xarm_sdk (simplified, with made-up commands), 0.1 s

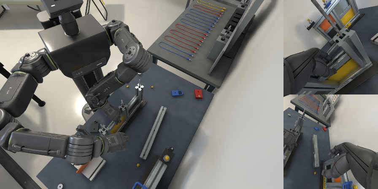R 557 -84 342, 0 0 -100, 17 99 0, 45, tips 13 10 104, 20 68 106, 5 68 106, -8 34 56, -18 33 50. L 389 -31 157, 1 5 -100, -94 -34 -3, 18, tips 13 -29 105, 19 -60 107, 3 -60 108, -9 -34 55, -18 -33 50. Base. Camera 717 -99 965, -40 31 -86, 58 81 2
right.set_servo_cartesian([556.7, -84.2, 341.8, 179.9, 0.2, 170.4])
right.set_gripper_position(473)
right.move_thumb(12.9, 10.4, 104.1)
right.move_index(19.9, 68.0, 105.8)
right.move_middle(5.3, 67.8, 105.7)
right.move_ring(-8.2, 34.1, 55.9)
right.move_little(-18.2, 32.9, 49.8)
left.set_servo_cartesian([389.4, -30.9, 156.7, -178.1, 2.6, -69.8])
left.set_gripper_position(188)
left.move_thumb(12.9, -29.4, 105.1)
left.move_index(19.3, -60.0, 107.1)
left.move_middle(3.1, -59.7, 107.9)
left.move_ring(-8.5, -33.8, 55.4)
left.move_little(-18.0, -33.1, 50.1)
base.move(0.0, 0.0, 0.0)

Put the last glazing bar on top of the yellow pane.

right.set_servo_cartesian([556.4, -84.0, 341.9, 179.8, 0.2, 170.4])
right.set_gripper_position(477)
right.move_thumb(12.9, 10.3, 104.1)
right.move_index(20.0, 68.6, 105.8)
right.move_middle(5.1, 68.3, 105.4)
right.move_ring(-9.0, 34.1, 55.4)
right.move_little(-18.0, 33.0, 49.2)
left.set_servo_cartesian([389.3, -30.2, 135.1, -178.0, 2.5, -69.8])
left.set_gripper_position(30)
left.move_thumb(12.7, -39.2, 102.1)
left.move_index(18.9, -55.5, 106.4)
left.move_middle(3.4, -54.3, 106.5)
left.move_little(-17.8, -33.2, 50.1)
base.move(0.0, -0.1, 0.0)
